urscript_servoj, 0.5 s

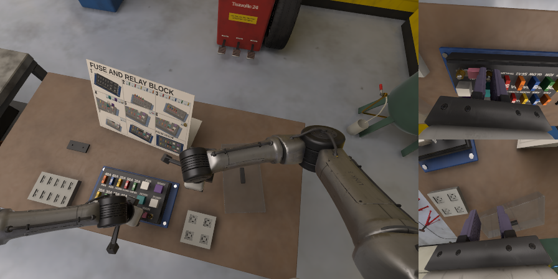R joints 51 19 -86 114 52 -96 25, 338 0 1004, 0 0 -100, 91 -41 0, 35. L joints 66 52 -124 124 42 -60 -121, 278 242 919, 0 0 -100, 53 85 0, 12. Torso joints 536. Base. Head -11 69. Camera 215 -11 1659, 36 -7 -93, -20 -98 0
servoj([0.8819, 0.3318, -1.5067, 1.9843, 0.9087, -1.6676, 0.4450]) # right
rq_move(161) # right
servoj([1.1487, 0.9041, -2.1649, 2.1699, 0.7280, -1.0493, -2.1134]) # left
rq_move(221) # left
set_torso([0.536])
set_base([0.000, 0.000, 0.0000])
set_head([-0.1967, 1.1995])

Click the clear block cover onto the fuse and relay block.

servoj([0.8837, 0.3404, -1.5042, 1.9947, 0.9120, -1.6704, 0.4454]) # right
servoj([1.1540, 0.9080, -2.1641, 2.1779, 0.7306, -1.0526, -2.1148]) # left
rq_move(180) # left
set_base([0.000, 0.000, -0.0001])
set_head([-0.1983, 1.1990])
